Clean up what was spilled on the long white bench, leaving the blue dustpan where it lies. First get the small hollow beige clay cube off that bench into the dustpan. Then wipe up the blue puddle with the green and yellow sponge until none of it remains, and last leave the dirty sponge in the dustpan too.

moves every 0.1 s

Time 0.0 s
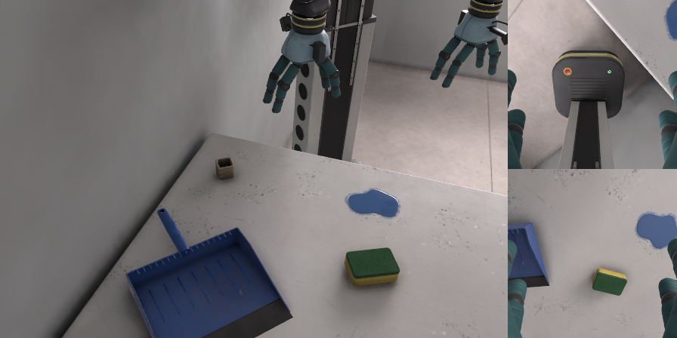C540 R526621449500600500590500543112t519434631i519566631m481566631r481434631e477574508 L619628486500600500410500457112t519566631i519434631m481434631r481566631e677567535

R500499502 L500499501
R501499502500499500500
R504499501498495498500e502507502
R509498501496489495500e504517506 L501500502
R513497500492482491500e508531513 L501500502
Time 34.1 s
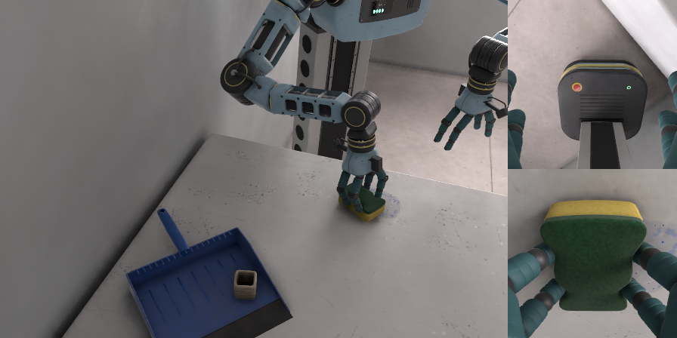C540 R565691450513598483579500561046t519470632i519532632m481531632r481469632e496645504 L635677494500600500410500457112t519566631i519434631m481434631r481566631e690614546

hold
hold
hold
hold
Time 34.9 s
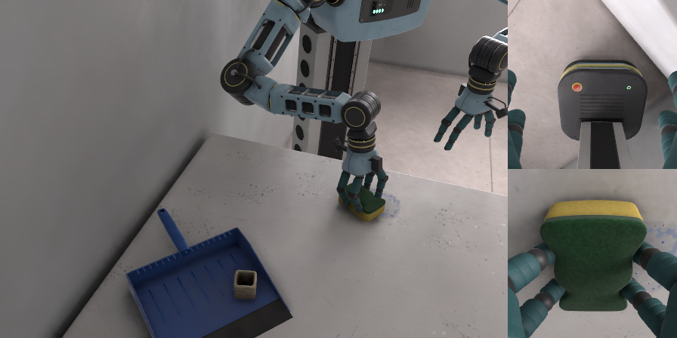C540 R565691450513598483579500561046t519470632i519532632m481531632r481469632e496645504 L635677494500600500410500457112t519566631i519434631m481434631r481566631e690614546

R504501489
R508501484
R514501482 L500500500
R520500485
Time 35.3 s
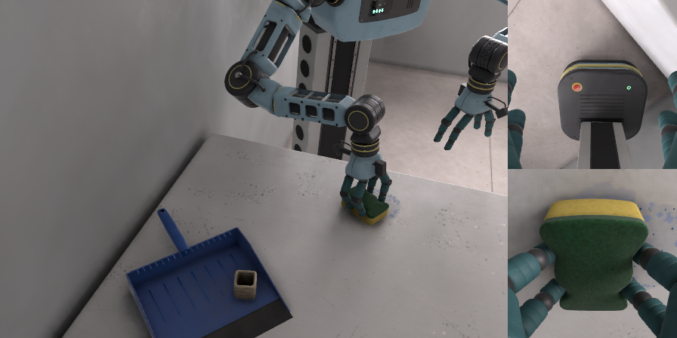C540 R567691447513598483579500561046t519470632i519532632m481531632r481469632e500646501 L635677494500600500410500457112t519566631i519434631m481434631r481566631e690614546

R525500490
R528500499
R529500508
R528500515
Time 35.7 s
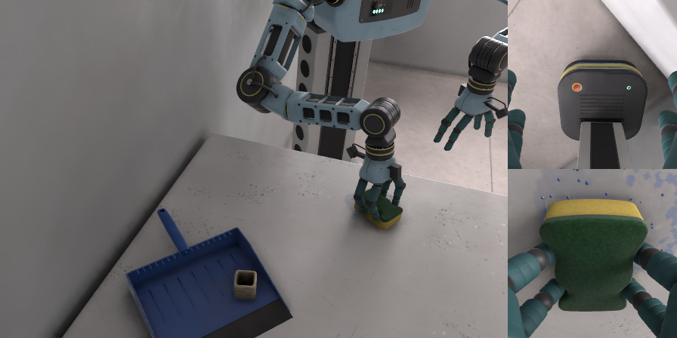C540 R575691444513598483579500561046t519470632i519532631m481531632r481469632e507648498 L635677493500600500410500457112t519566631i519434631m481434631r481566631e690614545

R526501520
R522501524
R516501527
R508501530
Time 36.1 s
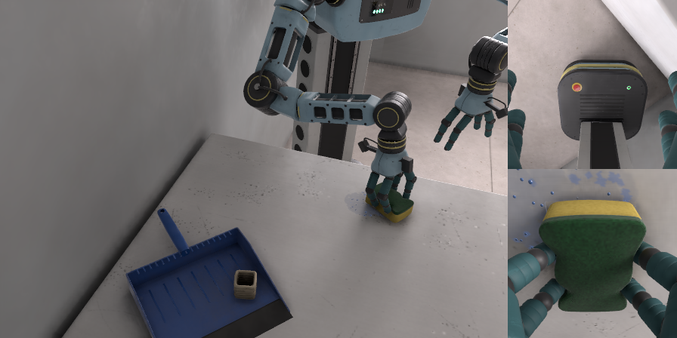C540 R582691450513598483579500561045t519470632i519532631m481531632r481469632e510650499 L635677493500600500410500457112t519566631i519434631m481434631r481566631e690614545

R500501532
R491501531
R484501529
R478501523
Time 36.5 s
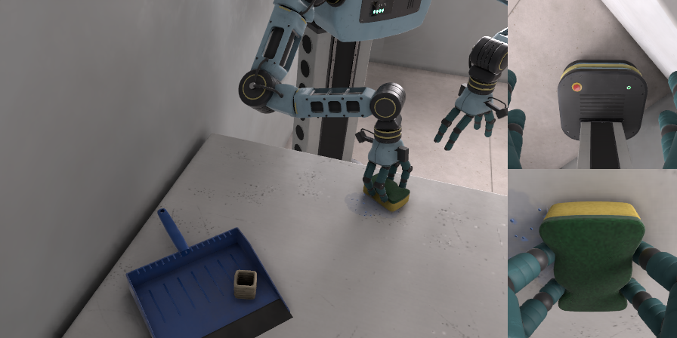C540 R581691459513598482579500561045t518470632i519532631m481531632r481469632e506651503 L635677494500600500410500457112t519566631i519434631m481434631r481566631e690614546

R473501516
R470501506
R468501497
R469501489
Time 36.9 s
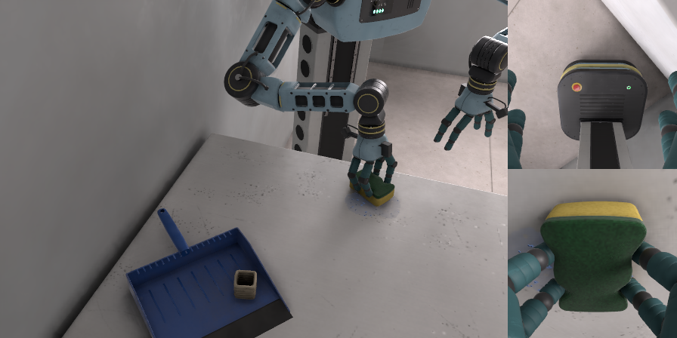C540 R572691462513598483579500561046t518470632i519532631m481532632r481469632e497648506 L635677494500600500410500457112t519566631i519434631m481434631r481566631e690614546

R470501483
R472501478
R475501474
R482501470
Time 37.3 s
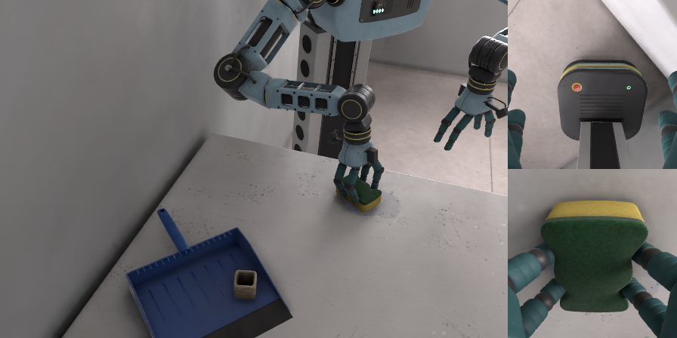C540 R563691456513598483579500561045t518471632i519532631m481532632r481469632e492643506 L635677494500600500410500457112t519566631i519434631m481434631r481566631e690614545

R490500466
R502501465
R513500466
R525501472
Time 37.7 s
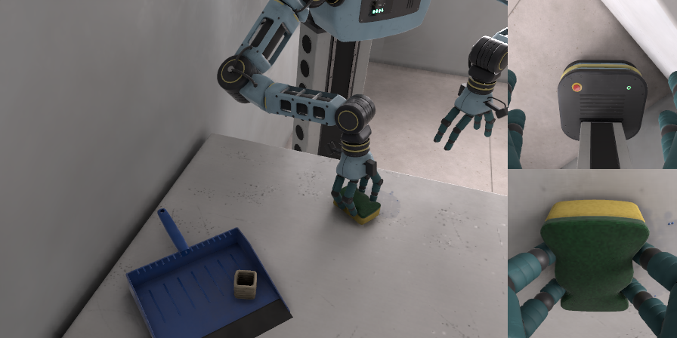C540 R562691446513598484579499561046t519471632i519532631m481532632r481469632e496644502 L635677494500600500410500457112t519566631i519434631m481434631r481566631e690614545

R534500481
R540501494
R542501507
R542501519
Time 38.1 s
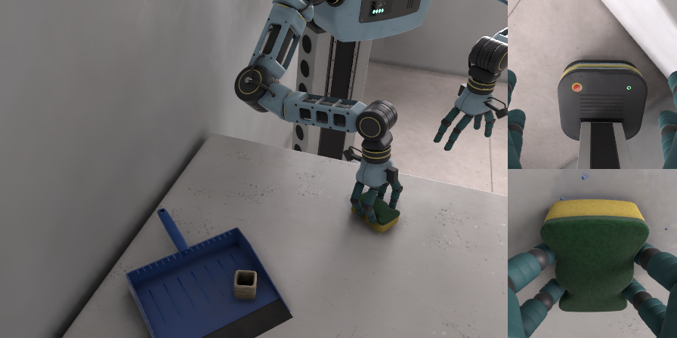C540 R573691442513598484579500561046t519470632i519532631m481531632r481469632e506647497 L635677493500600500410500457112t519566631i519434631m481434631r481566631e690614545

R539500528
R534500536
R526500541
R512501546e498511515
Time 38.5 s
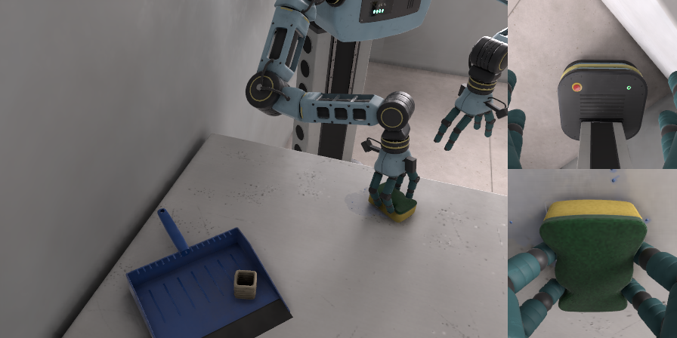C540 R584691451513598483579501561045t519470632i519531631m481531632r481468632e512650498 L635677493500600500410500457112t519566631i519434631m481434631r481566631e690614545

R496501546e485508519
R480501541
R467501532
R459501515
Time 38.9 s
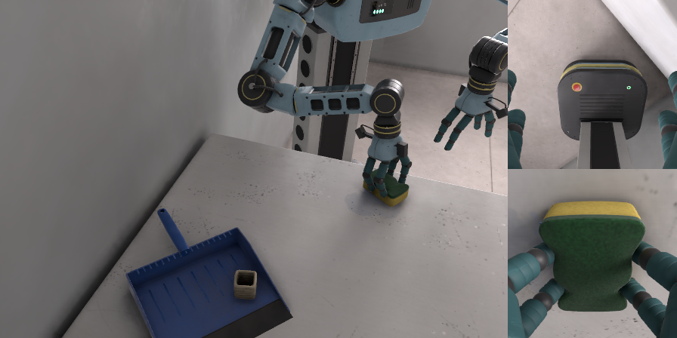C540 R581691464513598482579500561045t518470632i519532631m481531632r481469632e504651504 L635677494500600500410500457112t519566631i519434631m481434631r481566631e690614546

R454501499
R453501485
R455501476
R459501468
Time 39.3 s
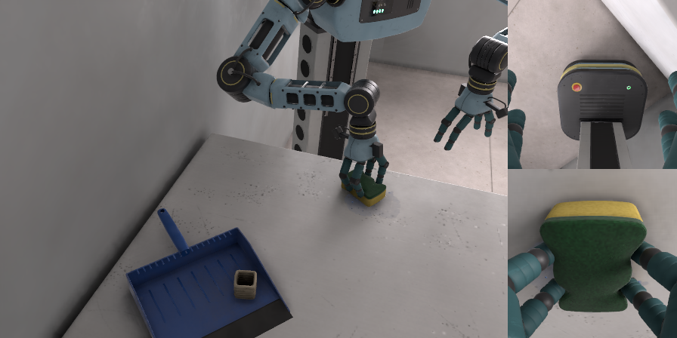C540 R567691461514598483579500561045t518471632i519532631m481532632r481469632e492645507 L635677494500600500410500457112t519566631i519434631m481434631r481566631e690614545

R465501462
R478501457
R492500454
R509501456
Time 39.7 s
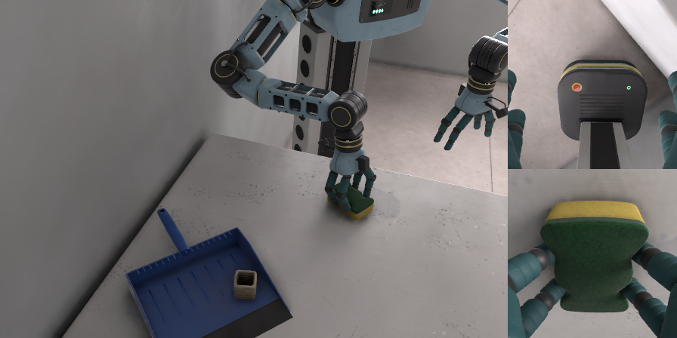C540 R558691449513598484579499561045t519471632i519533631m481532632r481470632e491642505 L635677494500600500410500457112t519566631i519434631m481434631r481566631e690614545

R523501461
R536501474
R544500488
R548500504
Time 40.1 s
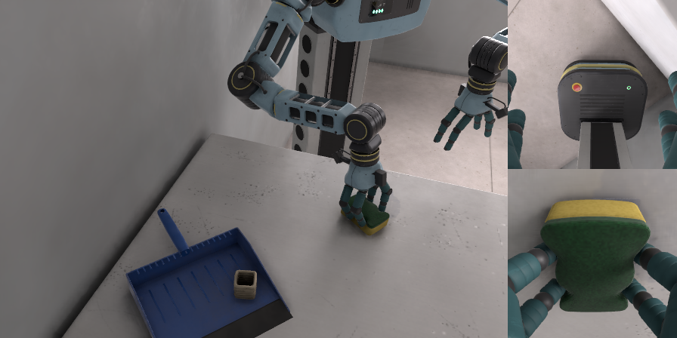C540 R567691439513598484579500561046t519471632i519532631m481532632r481469632e503645498 L635677493500600500410500457112t519566631i519434631m481434631r481566631e690614545

R548500517
R546500527
R543500533
R538500538
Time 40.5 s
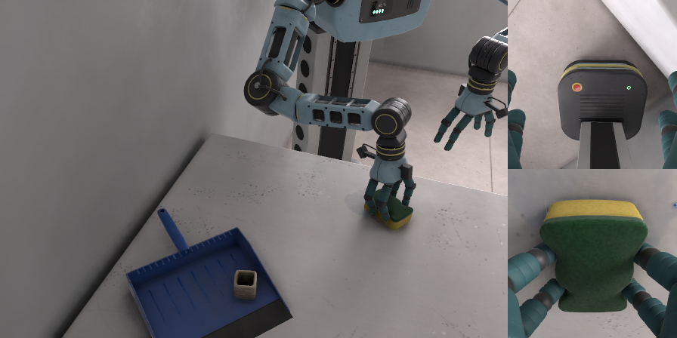C540 R581691445512598483579500561045t519470632i519531631m481531632r481468632e511649496 L635677493500600500410500457112t519566631i519434631m481434631r481566631e690614545

R532500543
R518500547
R504500549e489505513
R487501547e473496512
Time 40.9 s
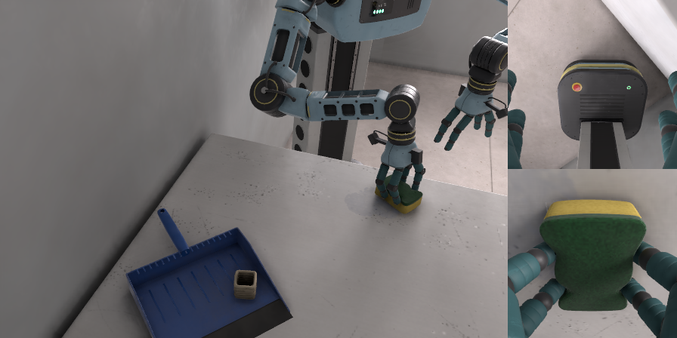C540 R588691458513598482579501561045t518470632i519531631m481531632r481468632e513652499 L635677493500600500410500457112t519566631i519434631m481434631r481566631e690614545

R474502540e462490513
R462502527
R455502513
R452501497
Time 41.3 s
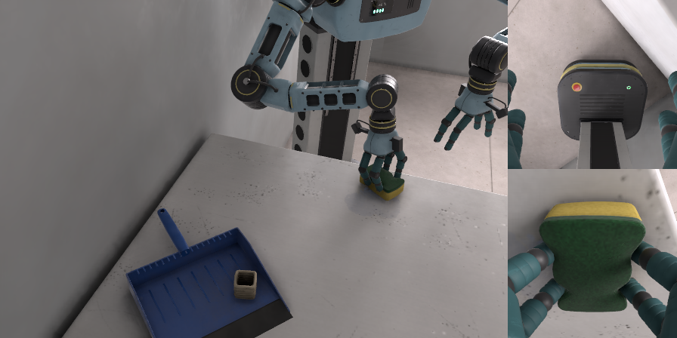C540 R579691468513597482579500561045t518470632i519532631m481532632r481469632e500648504 L635677494500600500410500457112t519566631i519434631m481434631r481566631e690614546

R452501485
R455501475
R458501468
R462501463
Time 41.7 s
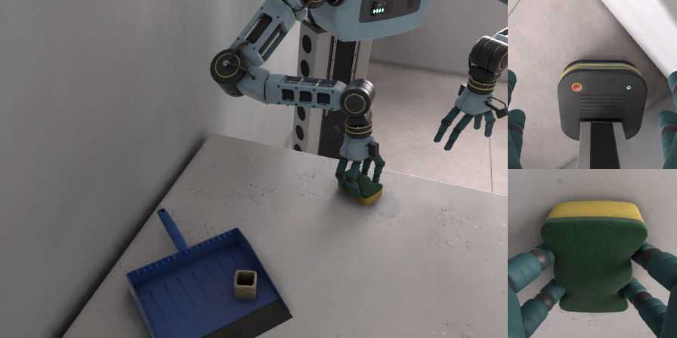C540 R566691463514598483579500561045t518471632i519533631m481532632r481470632e489639505 L635677494500600500410500457112t519566631i519434631m481434631r481566631e690614545

R465501460
R468501458
R470500457
R474497460
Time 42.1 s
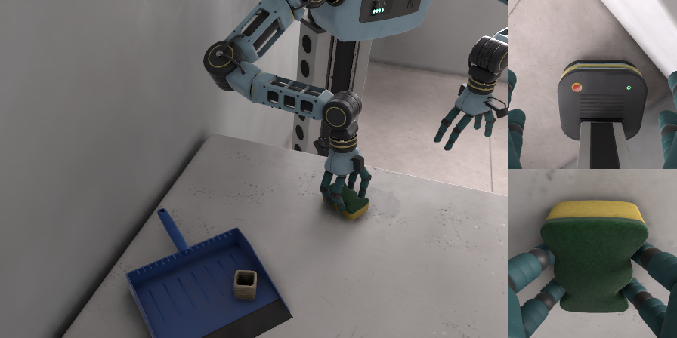C540 R555691449513598484579499561045t518471632i519533631m481532632r481470632e486635504 L635677494500600500410500457112t519566631i519434631m481434631r481566631e690614545

R478491464
R486479468499501501500
R494466470498503501500
R500459468497506502500
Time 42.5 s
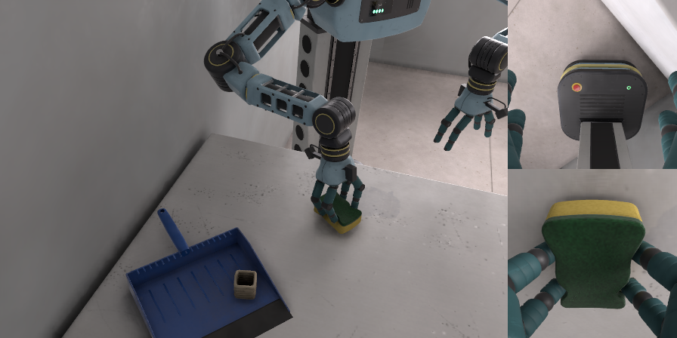C540 R549686438513598483580500561046t519471632i519533631m481532632r481470632e487633501 L635677493500600500410500457112t519566631i519434631m481434631r481566631e690614545

R503459466495509502500
R503467470495509502500
R503476478496507501500
R502485488497504501500
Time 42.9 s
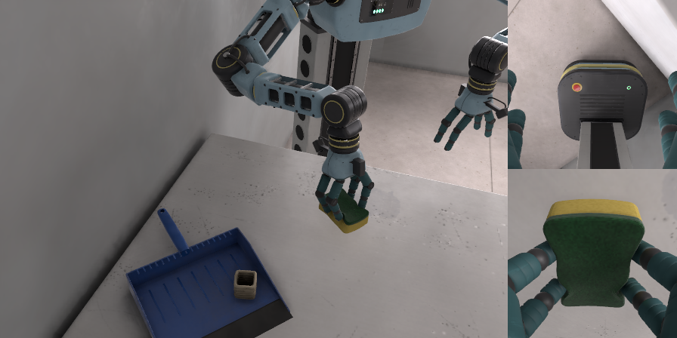C540 R550675428509597478585504553046t519471632i519532631m481532632r481470632e493633495 L635677493500600500410500457112t519566631i519434631m481434631r481566631e690614545

hold
hold
hold
hold
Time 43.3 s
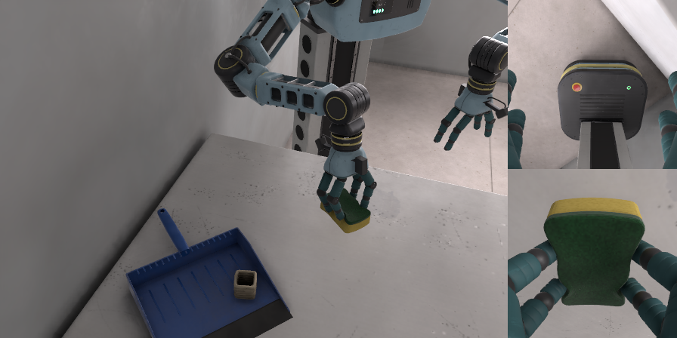C540 R550674426508597477585505552046t519471632i519532631m481532632r481470632e494633494 L635677493500600500410500457112t519566631i519434631m481434631r481566631e690614545

hold
hold
R500500500
hold
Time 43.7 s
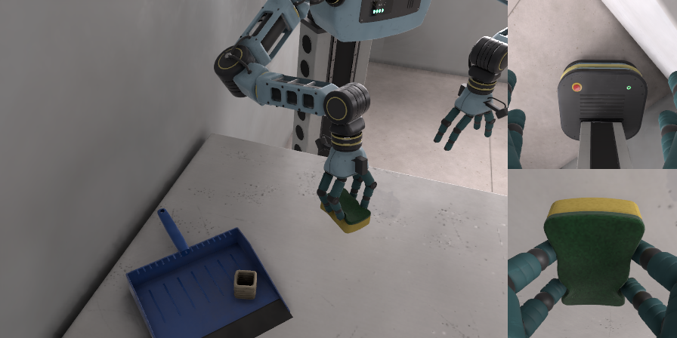C540 R550674426508597477585505552046t519471632i519532631m481532632r481470632e494633494 L635677493500600500410500457112t519566631i519434631m481434631r481566631e690614546

hold
hold
hold
R496498499499501500500
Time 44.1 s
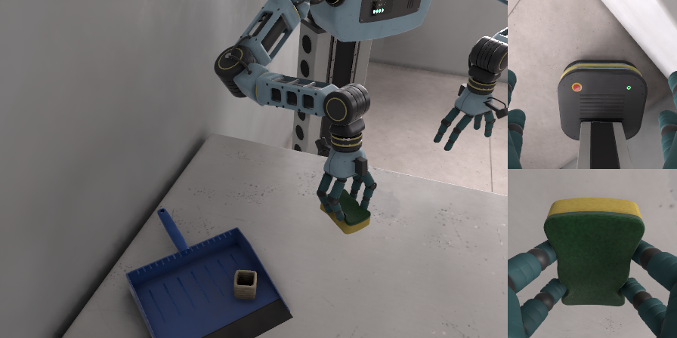C540 R550674426508597477585505552046t519471632i519532631m481532632r481470632e494633494 L635677493500600500410500457112t519566631i519434631m481434631r481566631e690614545

R489497496499502500500
R476495489498504500500
R463493483497506501500
R452493476496508501500
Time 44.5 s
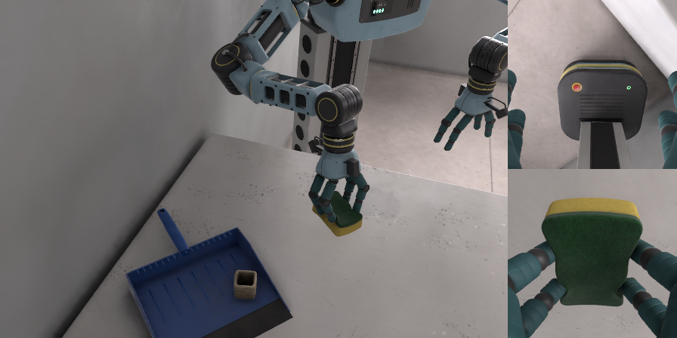C540 R544673422508596475587506549046t519471632i519532631m481532632r481470632e491631495 L635677493500600500410500457112t519566631i519434631m481434631r481566631e690614545

R445494472495509502500
R441496468494510501500
R440497466493510501500
R439498467493510501500
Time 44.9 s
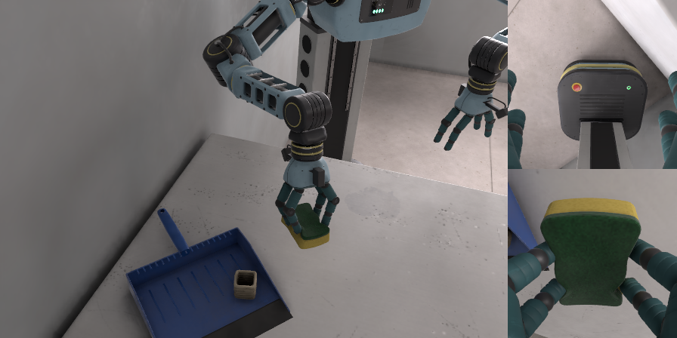C540 R528672414504595470591509541046t519471632i519532631m481532632r481470632e487627496 L635677493500600500410500457112t519566631i519434631m481434631r481566631e690614546

R439499467493510501500
R439499469493510502500
R439499470493510501500
R438499471493510501500
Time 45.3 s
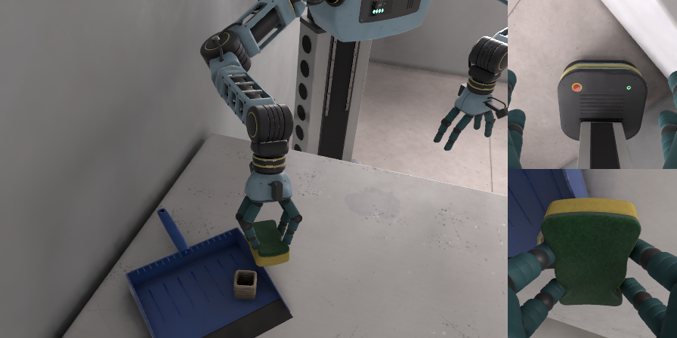C540 R506672401500593463595512529046t519471632i519532631m481532632r481470632e486624496 L635677493500600500410500457112t519566631i519434631m481434631r481566631e690614546

R437499473493510501500
R437501475493510501500
R439505477493509501500
R448515481494508501500
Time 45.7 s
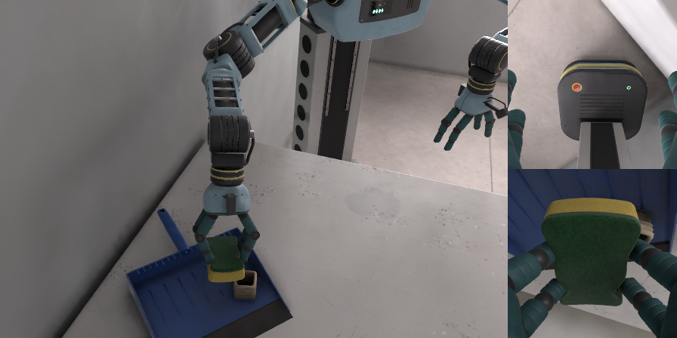C540 R486672392496590457598513518046t519471632i519532631m481532632r481470632e489623493 L635677493500600500410500457112t519566631i519434631m481434631r481566631e690614546

R460525486495506501500
R476533491496504501500
R488535496
R495530499
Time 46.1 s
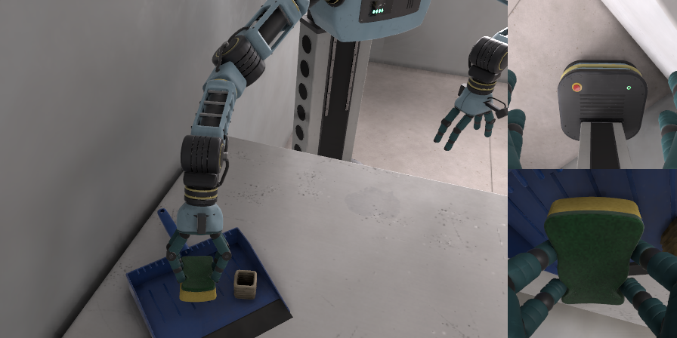C540 R476681388494588453598513512046t519471632i519532631m481532632r481470632e494625489 L635677493500600500410500457112t519566631i519434631m481434631r481566631e690614546

R499522500
R501513501
hold
hold
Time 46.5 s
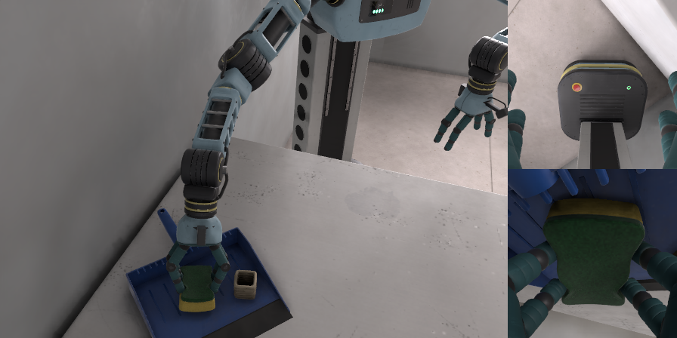C540 R475687387493588453598514512046t519471632i519532631m481532632r481470632e497626487 L635677493500600500410500457112t519566631i519434631m481434631r481566631e690614546

hold
hold
Rt500503499m500496499
Rt500499500i500498500m500500499r500499500
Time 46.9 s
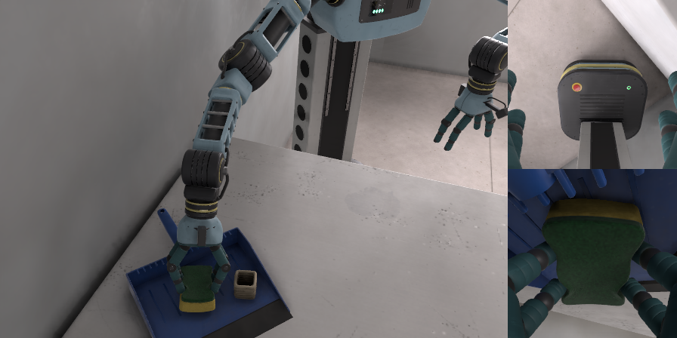C540 R475687387493588453598514512046t519470632i519532631m481531632r481470632e497626487 L635677493500600500410500457112t519566631i519434631m481434631r481566631e690614546

Rt500491500i500506500m500507500r500492500
Rt500487500i500511500m500512500r500487500
Rt500488499i500511499m500511499r500488499
Ri500509499m500508499
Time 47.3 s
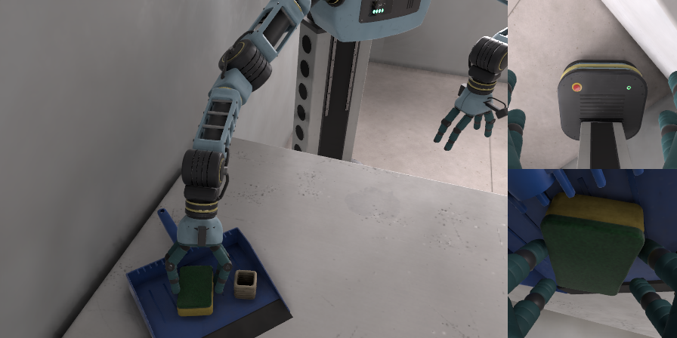C540 R475688387493588453598514512067t519458632i519541631m481542631r481458632e497626487 L635677493500600500410500457112t519566631i519434631m481434631r481566631e690614546

Rt500497499i500504499m500503499r500497499
Ri500501500m500501500r500499500
R500497502t500501500
R500492502
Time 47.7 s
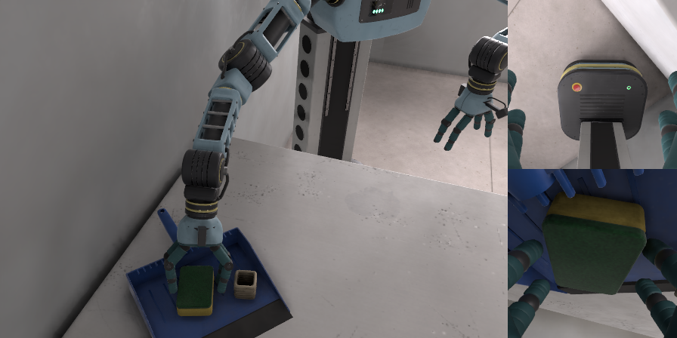C540 R475687387493588453598514512074t519455631i519545631m481545631r481455631e497626487 L635677493500600500410500457112t519566631i519434631m481434631r481566631e690614546

R501483502t500498500i500502500m500502500r500498500
R502467502
R506452502t500495500i500505500m500505500r500495500
R517443503t500491500i500509500m500509500r500491500
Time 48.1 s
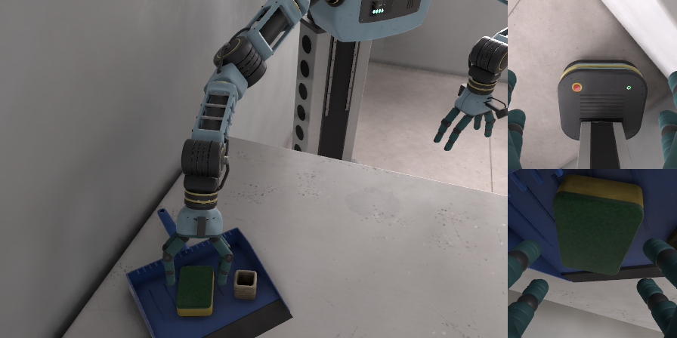C540 R476679387492588453598515511078t519453631i519547631m481547631r481453631e494624489 L635677493500600500410500457112t519566631i519434631m481434631r481566631e690614546

R530441505t500495500i500505500m500505500r500495500e487491506
R542447507t500487500i500513500m500514500r500486500
R548456507t500495500i500506500m500506500r500494500
R542468507t500489500i500512500m500512500r500489500
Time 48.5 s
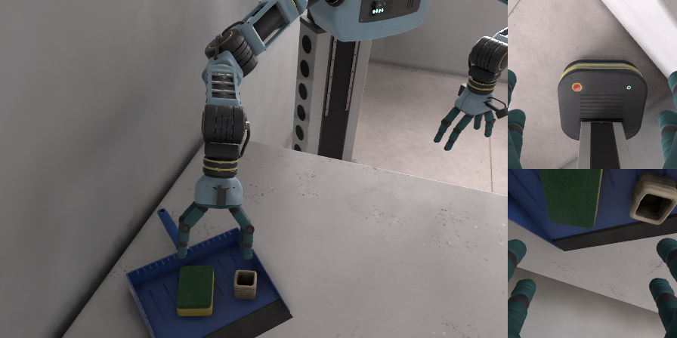C540 R485664388492588453598515511099t519442631i519557631m481557631r481443631e489622491 L635677493500600500410500457112t519566631i519434631m481434631r481566631e690614546

R532478505m500507500
R519487504
Rt500499500i500502500
Rr500499500
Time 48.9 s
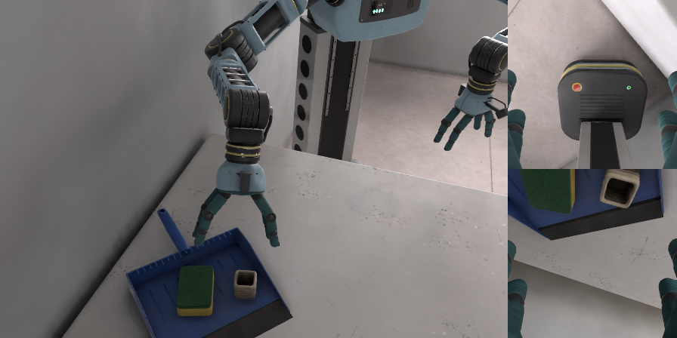C540 R495657390492588453598515511112t519434631i519566631m481566631r481434631e489621491 L635677493500600500410500457112t519566631i519434631m481434631r481566631e690614546

hold
hold
hold
hold
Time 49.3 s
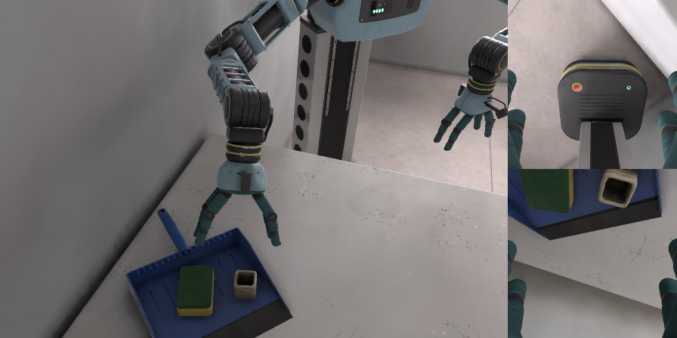C540 R495657390493588453598514512112t519434631i519566631m481566631r481434631e489621491 L635677493500600500410500457112t519566631i519434631m481434631r481566631e690614546

hold
R501498502
hold
hold
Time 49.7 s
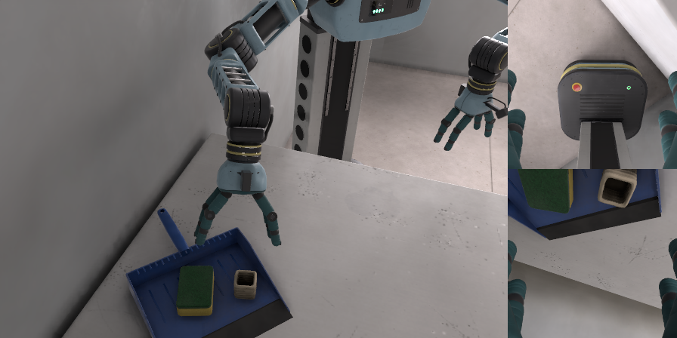C540 R495657390493588453598514512112t519434631i519566631m481566631r481434631e489621491 L635677493500600500410500457112t519566631i519434631m481434631r481566631e690614546

hold
hold
hold
hold
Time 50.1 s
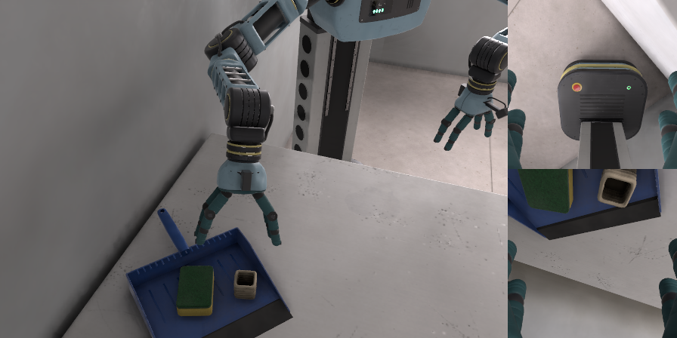C540 R495657390493588453598514512112t519434631i519566631m481566631r481434631e489621491 L635677493500600500410500457112t519566631i519434631m481434631r481566631e690614546

hold
hold
hold
hold
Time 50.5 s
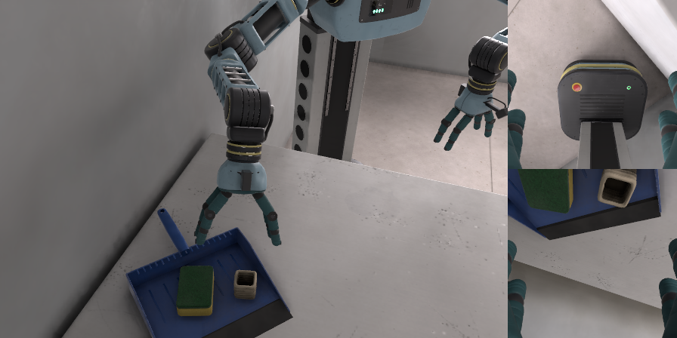C540 R495657390493588453598514512112t519434631i519566631m481566631r481434631e489621491 L635677493500600500410500457112t519566631i519434631m481434631r481566631e690614546

hold
hold
hold
hold
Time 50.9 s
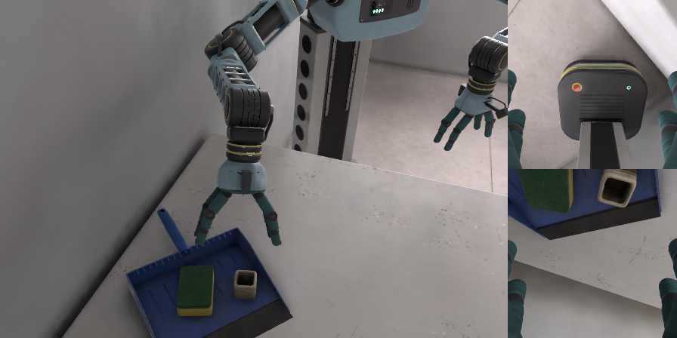C540 R495657390493588453598514512112t519434631i519566631m481566631r481434631e489621491 L635677493500600500410500457112t519566631i519434631m481434631r481566631e690614546

hold
hold
hold
hold
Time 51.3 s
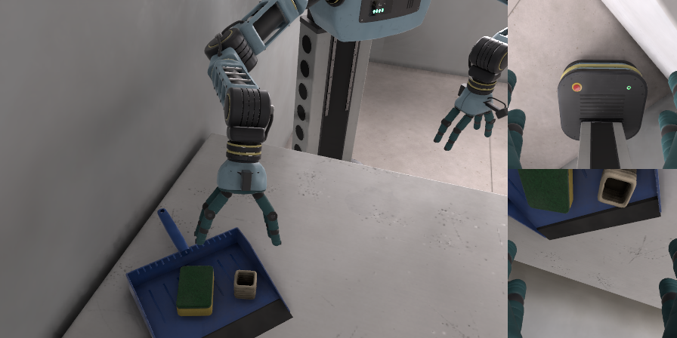C540 R495657390493588453598514512112t519434631i519566631m481566631r481434631e489621491 L635677493500600500410500457112t519566631i519434631m481434631r481566631e690614546

done
